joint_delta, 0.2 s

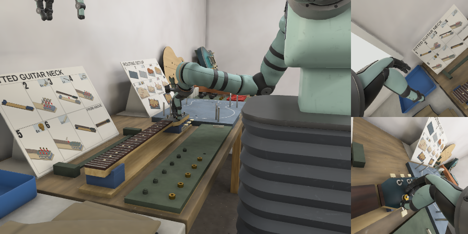R joints 18 27 -26 103 40 -127 127, 442 -284 58, 1 -1 -100, 56 -83 1, 22, tips 13 22 105, 20 57 105, 6 56 105. L joints 77 75 -53 110 101 -95 82, 501 255 389, 0 0 -100, -100 0 0, 70, tips 12 2 105, 18 -80 105, 3 -81 105. Torso joints 385. Base. Camera 77 774 329, 32 -92 -24, -94 -33 0

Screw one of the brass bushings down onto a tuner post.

R499657420560517756274499t500500500i500499501 L500499500498499500499500t500500500i500500500m500500500 B500500500
